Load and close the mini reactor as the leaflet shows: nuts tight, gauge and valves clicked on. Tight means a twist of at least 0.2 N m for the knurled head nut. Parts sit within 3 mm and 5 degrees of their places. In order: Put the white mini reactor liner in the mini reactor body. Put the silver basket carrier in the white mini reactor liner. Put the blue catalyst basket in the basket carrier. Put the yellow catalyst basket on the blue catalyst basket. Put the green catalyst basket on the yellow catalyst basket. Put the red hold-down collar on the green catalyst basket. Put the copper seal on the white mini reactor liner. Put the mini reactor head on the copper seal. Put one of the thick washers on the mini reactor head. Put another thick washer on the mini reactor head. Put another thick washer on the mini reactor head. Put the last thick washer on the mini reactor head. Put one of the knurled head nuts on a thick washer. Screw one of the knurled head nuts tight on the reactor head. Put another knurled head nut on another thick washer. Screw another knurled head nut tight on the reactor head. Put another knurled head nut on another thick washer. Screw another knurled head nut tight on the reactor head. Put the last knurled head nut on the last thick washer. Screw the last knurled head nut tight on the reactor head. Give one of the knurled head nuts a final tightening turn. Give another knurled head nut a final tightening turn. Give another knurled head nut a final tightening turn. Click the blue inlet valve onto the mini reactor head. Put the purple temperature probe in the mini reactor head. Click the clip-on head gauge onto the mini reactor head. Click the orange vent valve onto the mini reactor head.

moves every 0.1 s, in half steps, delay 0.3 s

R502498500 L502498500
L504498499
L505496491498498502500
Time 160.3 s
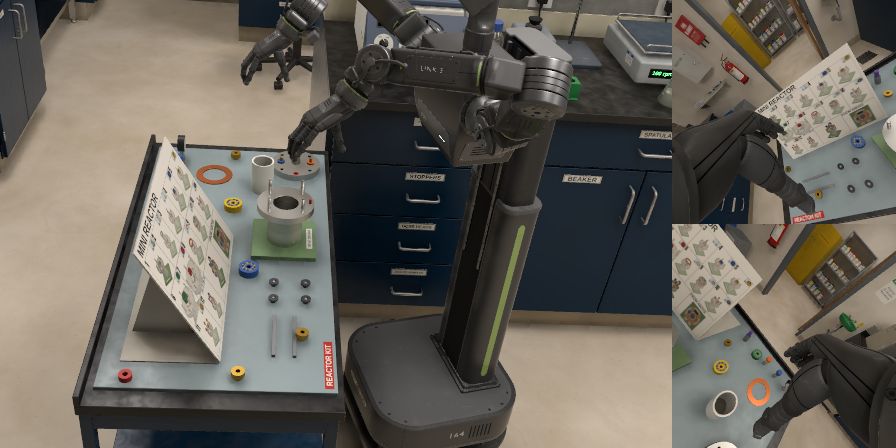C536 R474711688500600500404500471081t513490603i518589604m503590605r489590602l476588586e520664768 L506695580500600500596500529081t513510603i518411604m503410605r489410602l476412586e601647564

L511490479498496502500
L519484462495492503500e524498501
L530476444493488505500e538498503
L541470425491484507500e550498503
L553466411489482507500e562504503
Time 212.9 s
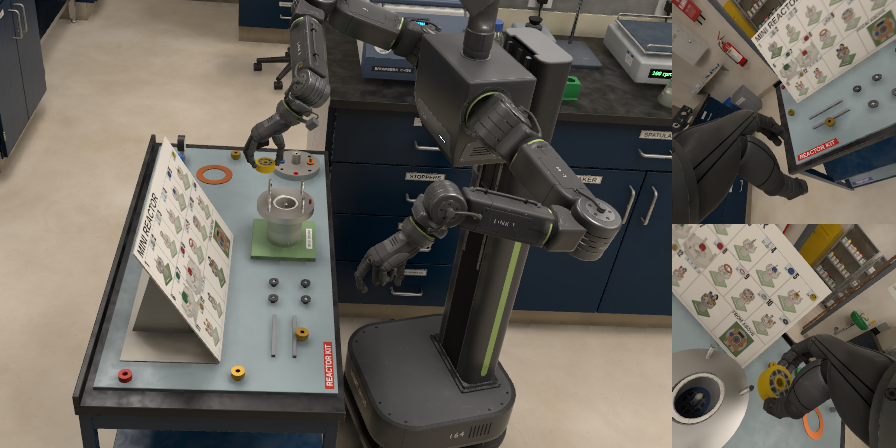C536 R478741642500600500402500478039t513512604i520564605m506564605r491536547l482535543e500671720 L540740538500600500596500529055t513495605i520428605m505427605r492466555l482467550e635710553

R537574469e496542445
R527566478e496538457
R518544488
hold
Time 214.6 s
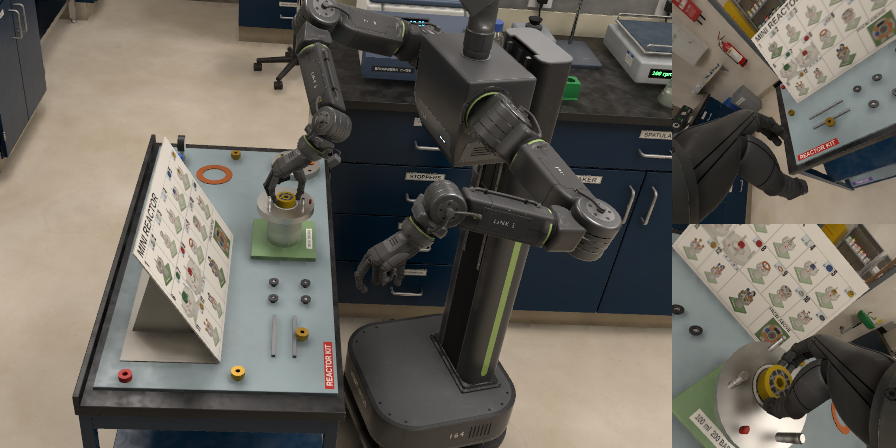C536 R490757630500600500402500478040t513512604i520564605m506564605r491536547l482535543e501677702 L539740538500600500596500529055t513495605i520428605m505427605r492466555l482467550e635710553

Rt500497500i500502500m500502500
Rt500493500i500506500m500506500r500500501l500500501
Rt500493500i500508500m500506500r500498503l500498502
Ri500509500m500506500r500499505l500498504
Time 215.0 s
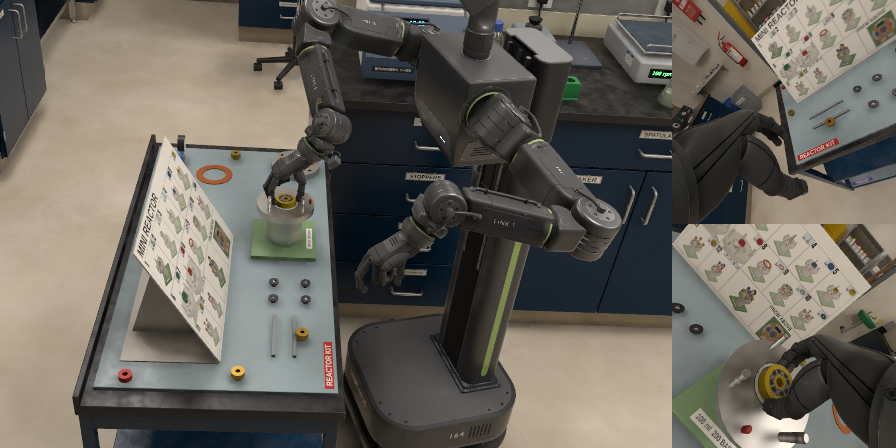C536 R491757630500600500402500478043t513511604i520566605m506566605r491536547l482535543e501677702 L539740538500600500596500529055t513495605i520428605m505427605r492466555l482467550e635710553

Rt500500501i500509500m500506500r500499503l500499503
Rt500502500i500502500r500500502
Ri500498500m500504500r500500502l501500501
Rt500503500i500498500m500499500r500500504l501500503
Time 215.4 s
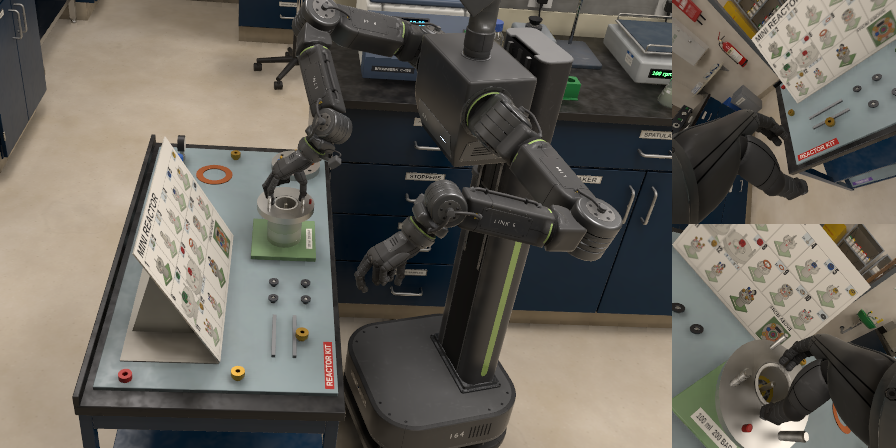C536 R491757630500600500402500478056t513504604i520574605m506571605r492534551l482533546e501677702 L540740538500600500596500529055t513495605i520428605m505427605r492466555l482467550e635710553

Rt500508500i500496500m500495500r500500501l501500501
Rt500509500i500495500m500494500r500500498l500501498
Rl500500498
Rt500504500m499500500r500500498l500500498
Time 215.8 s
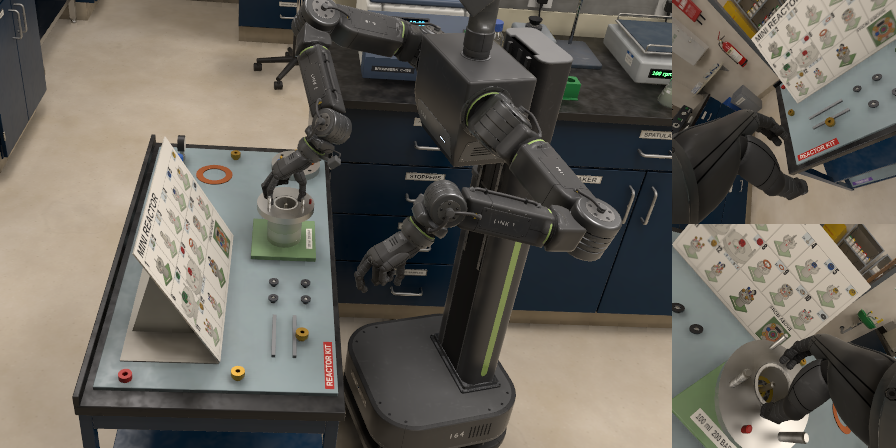C536 R491757630500600500402500478055t513506605i520574605m506573605r492534554l482533549e501677702 L539740538500600500596500529055t513495605i520428605m505427605r492466555l482467550e635710553

Rt501500500i500501500m500502500r500500498l500500498
Rt500498500r500501498l500501499
R500488502t500497500i500502500m500502500r500501500
R497464504500498500500r500500501l500500501
R489440509500496500500t500497500r500500502l500500502e505464523
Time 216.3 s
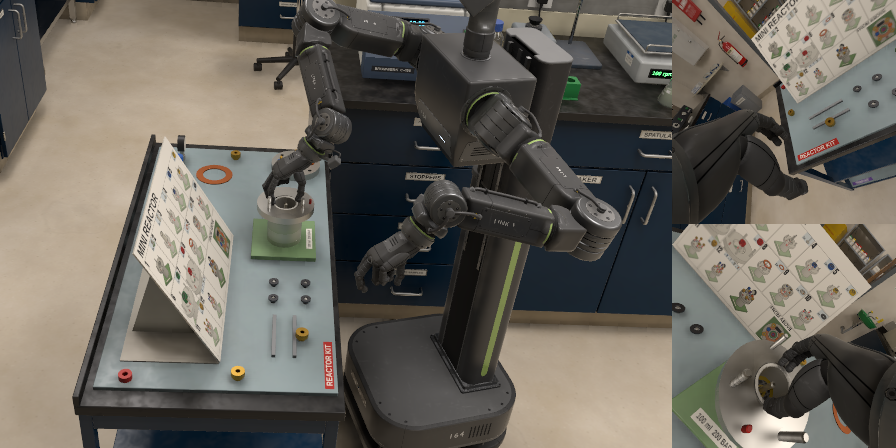C536 R491757630500600500402500478045t513512605i520569605m505569605r492534551l482533546e501677702 L539740538500600500596500529055t513495605i520428605m505427605r492466555l482467550e635710553

R477426517500492500500t500496500i500502500m500502501e505458539
R458430526500490500500t500495500i500503500m500503501r500500502e503462551
R436446539500490500500m500503500l500500501e497476562
R412470552500488500500t500498500r500500502l500500501e492494570
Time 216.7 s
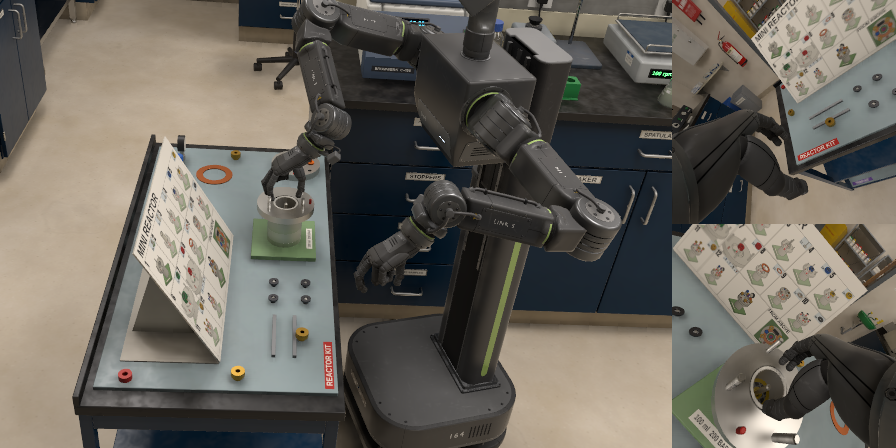C536 R490753631500600500403500478049t512509605i520571605m505571605r492534551l482534546e501675704 L539740538500600500596500529055t513495605i520428605m505427605r492466555l482467550e635710553

R394494562500486502500l500500501e487512575
R383516568500486502500l500500501e485526575
R381532572500486502500r500500501e485538565
R381544570500484500500e486544557
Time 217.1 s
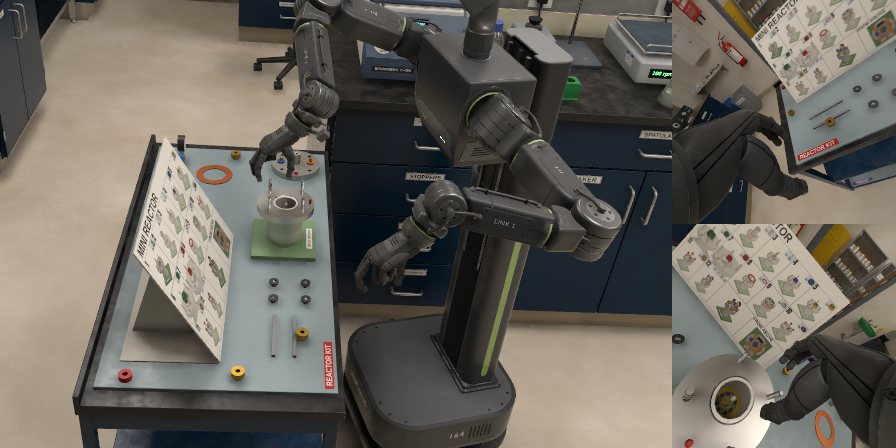C536 R481744635501600500404501472057t512505605i520574605m505574605r492534554l482534548e501670713 L540740538500600500596500529055t513495605i520428605m505427605r492466555l482467550e635710553

R381550570500484500500r500499501l501499501e487550549
R383556568498484502500e487552535
R385562569500486502500e488556525
R388566567500486502500
